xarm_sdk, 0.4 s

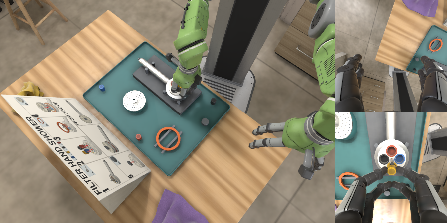R 462 -120 93, 0 0 -100, -93 35 0, 14, tips 18 -13 147, 18 16 147, -18 6 143, -18 -5 143. L 632 189 294, 0 0 -100, 0 -100 0, 126, tips 18 74 147, 18 -74 147, -18 -74 147, -18 74 147. Base. Camera 869 -19 887, -35 -15 -92, -37 93 -1
right.set_servo_cartesian([461.8, -119.8, 93.2, 180.0, -0.1, -110.8])
right.set_gripper_position(92)
right.move_thumb(18.4, -13.5, 146.7)
right.move_index(18.4, 16.2, 146.9)
right.move_middle(-18.4, 6.3, 143.3)
right.move_ring(-18.4, -4.6, 142.9)
left.set_servo_cartesian([632.3, 188.7, 294.2, -180.0, 0.1, 0.0])
left.set_gripper_position(850)
left.move_thumb(18.4, 74.0, 146.6)
left.move_index(18.4, -74.1, 146.5)
left.move_middle(-18.4, -74.1, 146.5)
left.move_ring(-18.4, 74.1, 146.5)
base.move(0.0, 0.0, 0.0)

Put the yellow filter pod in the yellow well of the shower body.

right.set_servo_cartesian([461.0, -121.5, 87.8, 180.0, -0.1, -110.8])
right.set_gripper_position(2)
right.move_thumb(18.4, 3.6, 139.1)
right.move_index(18.4, -9.4, 135.2)
right.move_middle(-18.4, -7.5, 135.9)
right.move_ring(-18.4, 9.3, 135.4)
left.set_servo_cartesian([632.5, 188.6, 294.0, -180.0, 0.0, 0.0])
base.move(0.0, 0.1, 0.0)
